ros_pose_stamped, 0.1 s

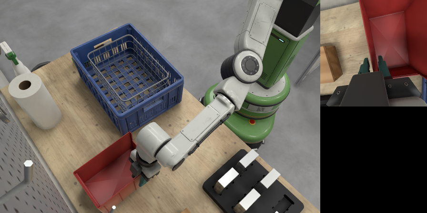R 1022 159 94, 29 0 -96, 1 -100 0, 28. Camera 1144 410 971, -34 -41 -84, -77 64 0
pose: {position: {x: 1.0220, y: 0.1590, z: 0.0942}, orientation: {x: 0.989, y: 0.003, z: 0.146, w: 0.000}}
gripper: {position: 0.0280}

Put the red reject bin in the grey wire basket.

pose: {position: {x: 1.0221, y: 0.1592, z: 0.0945}, orientation: {x: 0.989, y: 0.003, z: 0.146, w: 0.000}}
gripper: {position: 0.0000}
